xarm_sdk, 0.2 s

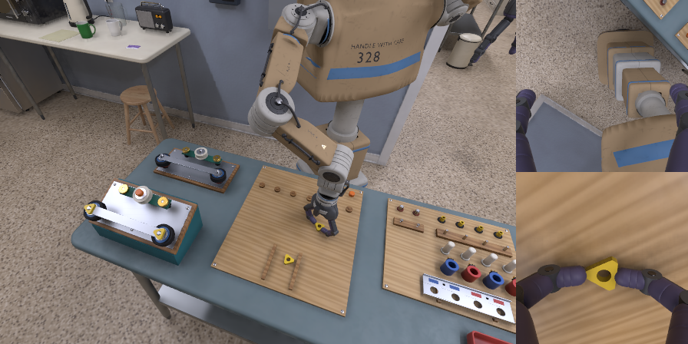R 356 -314 885, -1 0 -100, 96 27 0, 24, tips 0 -22 129, 0 19 129. L 283 201 1341, 0 0 -100, 0 -100 0, 126, tips 0 75 146, 0 -74 147. Base. Camera 753 -684 1653, -65 26 -71, 37 93 0
right.set_servo_cartesian([355.9, -313.6, 885.1, -179.7, -0.2, 105.8])
right.set_gripper_position(159)
right.move_thumb(0.0, -21.6, 128.8)
right.move_index(0.0, 18.6, 129.2)
left.set_servo_cartesian([282.5, 201.2, 1341.3, 180.0, 0.1, 0.1])
left.set_gripper_position(850)
left.move_thumb(0.0, 74.6, 146.0)
left.move_index(0.0, -74.0, 146.6)
base.move(0.0, 0.0, 0.0)

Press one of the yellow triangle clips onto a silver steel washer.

right.set_servo_cartesian([355.6, -313.6, 884.4, -179.8, -0.2, 105.8])
right.set_gripper_position(53)
right.move_thumb(0.0, -17.1, 127.8)
right.move_index(0.0, 13.8, 127.3)
left.set_servo_cartesian([282.4, 201.3, 1341.3, 180.0, 0.1, 0.1])
base.move(0.1, 0.1, 0.0)
